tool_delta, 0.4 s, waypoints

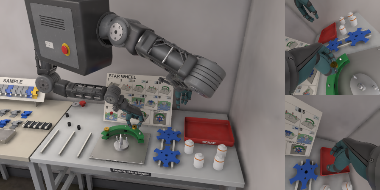R 202 649 1103, 0 100 0, 60 0 80, 40, tips 15 19 125, 24 74 125, 6 74 125, -10 40 66. L -44 771 1079, 0 100 1, -98 0 -21, 20, tips 15 -27 124, 24 -62 125, 6 -63 125, -10 -43 56. Base. Camera 860, 0 48 88, 100 0 0

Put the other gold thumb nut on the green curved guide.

R500500500500500500500t500500500i500500500m500501500r500500500 L525474502500500500485t502490498i498508497m500503499r500501500 B500500500
